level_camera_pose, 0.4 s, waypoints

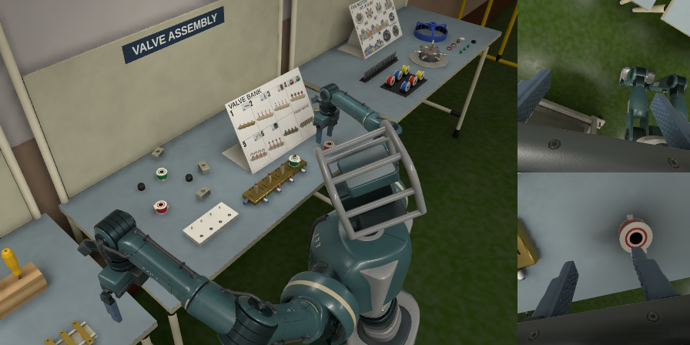R 269 1132 1514, -1 100 -1, 71 2 70, 60. L -267 850 569, 0 100 0, 48 0 88, 110. Base. Camera 2039, 0 66 75, 100 0 0
R567783628499600499571502570060 L433713392500600500548500588110 B500500500

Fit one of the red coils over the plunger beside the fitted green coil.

R576790635499600499572501570060
